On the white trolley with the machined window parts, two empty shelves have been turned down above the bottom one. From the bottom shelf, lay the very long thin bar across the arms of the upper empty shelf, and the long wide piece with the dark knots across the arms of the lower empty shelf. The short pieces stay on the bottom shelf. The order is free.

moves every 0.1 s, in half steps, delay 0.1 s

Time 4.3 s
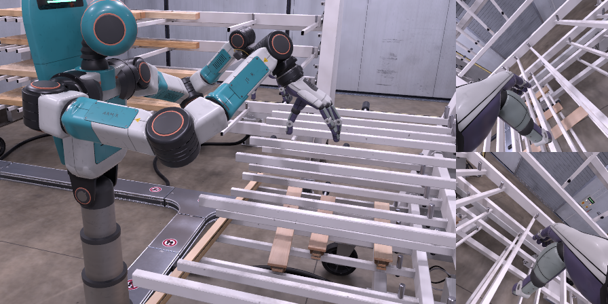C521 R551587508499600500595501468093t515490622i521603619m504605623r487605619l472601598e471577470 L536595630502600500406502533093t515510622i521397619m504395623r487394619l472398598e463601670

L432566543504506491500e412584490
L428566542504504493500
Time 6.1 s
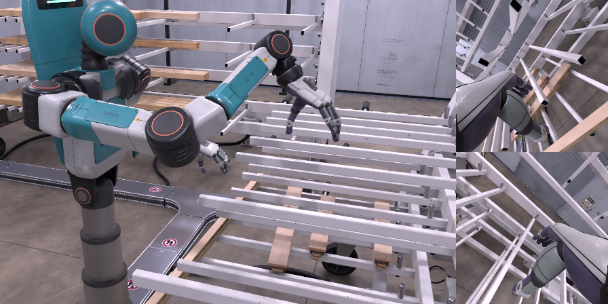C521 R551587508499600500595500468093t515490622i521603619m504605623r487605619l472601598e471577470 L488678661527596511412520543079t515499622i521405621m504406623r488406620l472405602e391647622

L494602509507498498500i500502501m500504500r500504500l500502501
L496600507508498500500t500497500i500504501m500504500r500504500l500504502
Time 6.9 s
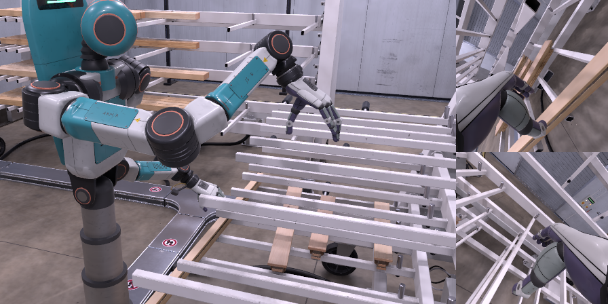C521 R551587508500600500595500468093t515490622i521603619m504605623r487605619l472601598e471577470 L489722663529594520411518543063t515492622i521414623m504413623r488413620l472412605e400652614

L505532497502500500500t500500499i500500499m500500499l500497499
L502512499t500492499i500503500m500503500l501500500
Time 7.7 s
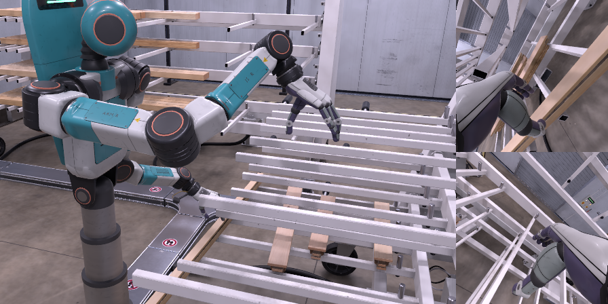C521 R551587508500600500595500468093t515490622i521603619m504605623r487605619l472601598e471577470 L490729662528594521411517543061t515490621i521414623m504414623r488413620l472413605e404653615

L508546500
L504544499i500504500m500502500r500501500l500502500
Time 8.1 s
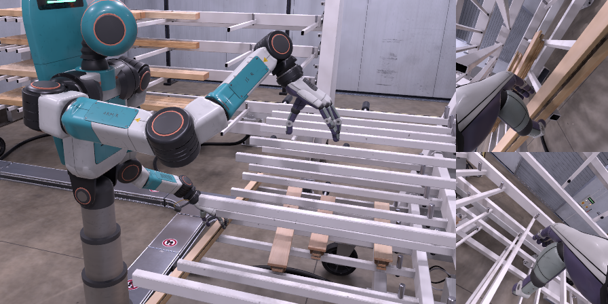C521 R551587508500600500595500468093t515490622i521603619m504605623r487605619l472601598e471577470 L491739662529594520412518543060t515490621i521416623m504415623r488413620l472414605e410654616

L500524500m500505500r500505500l500502501
L500518500t500498500r500504500
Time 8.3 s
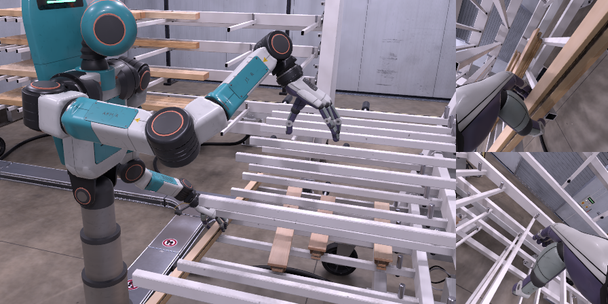C521 R551587508500600500595500468093t515490622i521603619m504605623r487605619l472601598e471577470 L491742662529594520411518543053t515488621i521420623m504418623r488417620l473416606e413654617

Lt500497500l500502501
Lm500501500l500503501
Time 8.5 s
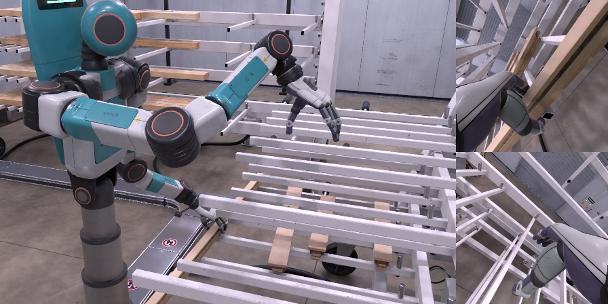C521 R551587508500600500595500468093t515490622i521603619m504605623r487605619l472601598e471577470 L491744662528594520411518543051t515487622i521421623m504420623r488419620l472417606e415654618

Lt500500501
L498500500t501493500i500506500m500503500r500505500l500505501
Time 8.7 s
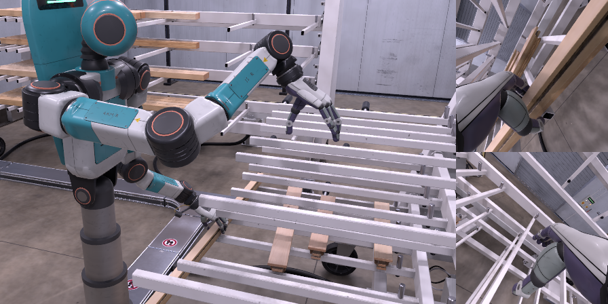C521 R551587508500600500595500468093t515490622i521603619m504605623r487605619l472601598e471577470 L491744662528594520411517543049t515485622i521421623m504421623r488420620l472419607e415654618

Lt500500501i500501500m500501500r500502500l500501500
Lt500497500i500504500m500504500r500504500l500504501
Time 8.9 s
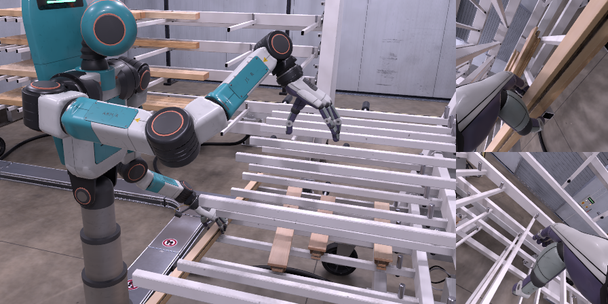C521 R551587508499600500595500468093t515490622i521603619m504605623r487605619l472601598e471577470 L491744662528594520411517543045t515483622i521424623m504422623r488423620l472421607e415654618

Lt500498500i500504500m500504500r500505500l500505501
Li500504500m500504500
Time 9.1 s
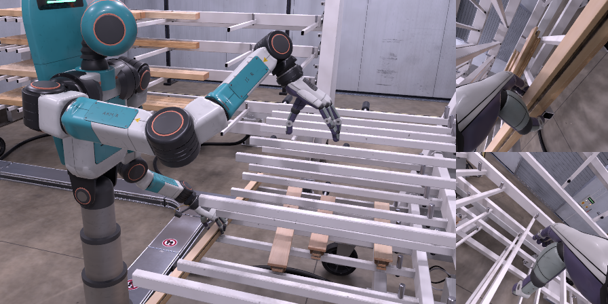C521 R551587508499600500595500468093t515490622i521603619m504605623r487605619l472601598e471577470 L491744662528594520411517543043t515483622i521425623m504424623r488424620l472422607e415654618

Lt500496500i500504500m500504500r500506500l500506500
Lt500495500i500499500m500504500r500506500
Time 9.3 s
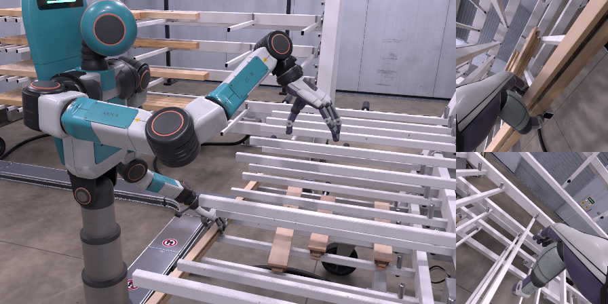C521 R551587508499600500595500468093t515490622i521603619m504605623r487605619l472601598e471577470 L491744662528594520411517543039t515481622i521427623m504426623r488428620l472426608e415654618

Lm500504500r500506500l500501500
Lt500495500m500504500r500501500l501498500
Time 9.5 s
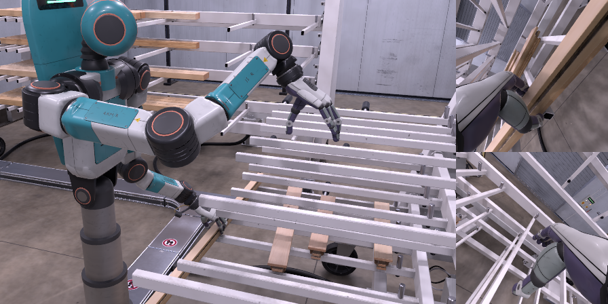C521 R551587508499600500595500468093t515490622i521603619m504605623r487605619l472601598e471577470 L491744662528594520411517543034t515478622i521427623m504429623r488430620l472428608e415654618

Lt500495500m500504500
Lt500495500m500499500
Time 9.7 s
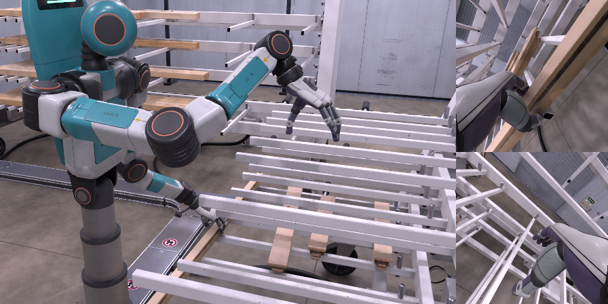C521 R551587508499600500595500468093t515490622i521603619m504605623r487605619l472601598e471577470 L491744662528594520412517543032t515476622i521426623m504430623r488430620l472427608e415654618

Lt500497499i500501500m500501500r500503499l500501500
Lt501480493i500510499m500507498r500505499
Lt504466484i499520496m500513496r500507498l500502500
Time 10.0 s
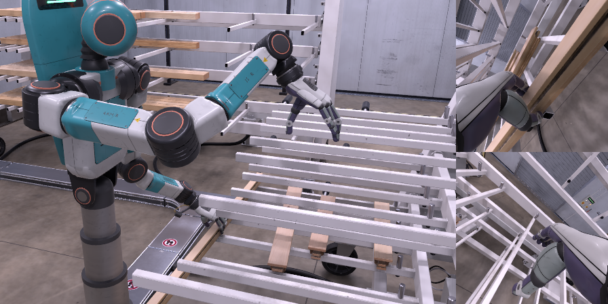C521 R551587508499600500595500468093t515490622i521603619m504605623r487605619l472601598e471577470 L491744662528594520411517543031t515474622i521426623m504429623r488430620l473426608e415654618

Lt505459477i499523494m500515494r500509498l500503500
Ll500503500
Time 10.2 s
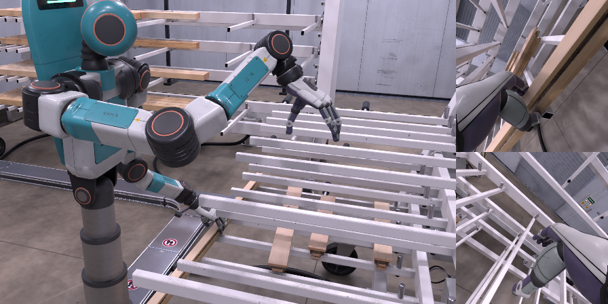C521 R551587508499600500595500468093t515490622i521603619m504605623r487605619l472601598e471577470 L491744662528594520411517543026t515472622i521430623m504431623r487431620l473427608e415654618

Lt506459477i500521494m501515494l500503500
Ll500503500
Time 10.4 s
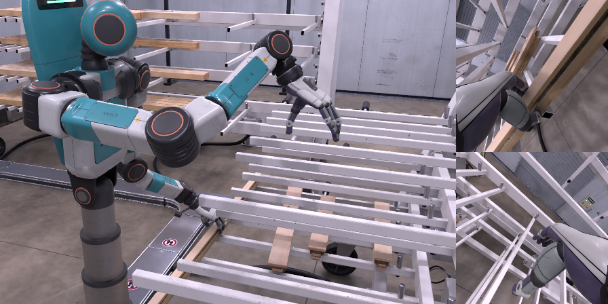C521 R551587508500600500595500468093t515490622i521603619m504605623r487605619l472601598e471577470 L491744662528594521411517543025t516472621i520431622m504432622r487432619l473429608e415654618

Lt505459477m501515495l500503500
hold
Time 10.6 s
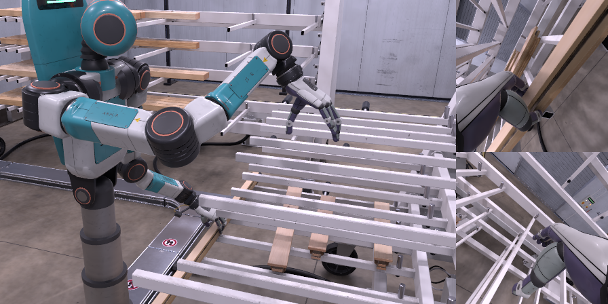C521 R551587508500600500595500468093t515490622i521603619m504605623r487605619l472601598e471577470 L491744662528594521411517543025t517472622i521431622m504432622r487433619l473430608e415654618

L500494498
L500486498
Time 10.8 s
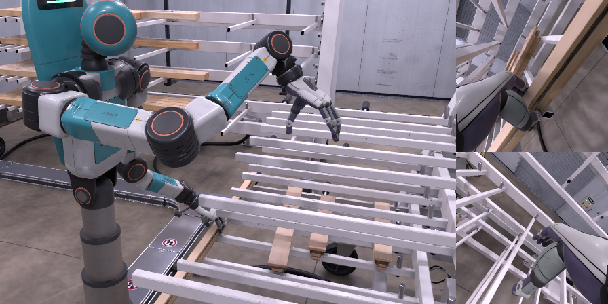C521 R551587508500600500595500468093t515490622i521603619m504605623r487605619l472601598e471577470 L491744662528594521411517543025t517472622i521431622m504432623r487433619l472431608e415654618

L500474498
L502462500
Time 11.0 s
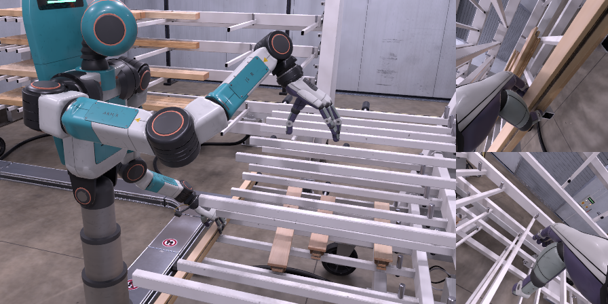C521 R551587508499600500595500468093t515490622i521603619m504605623r487605619l472601598e471577470 L491743662528594520411517543024t518472622i522431622m504433623r487434619l473432608e414654617

L500454500t502458476r501505499l500503500e474498487
L500446500
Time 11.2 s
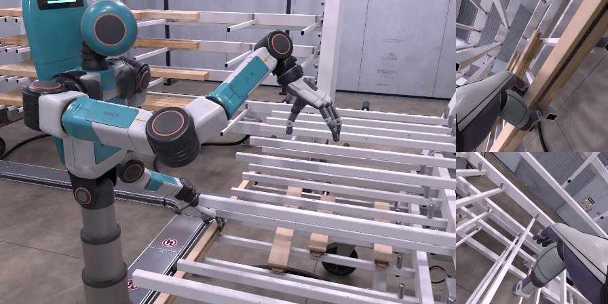C521 R551587508499600500595500468093t515490622i521603619m504605623r487605619l472601598e471577470 L491740662528594520411517543024t518472622i522431622m504433623r487434619l473432608e412654617

L502450500
L500462500
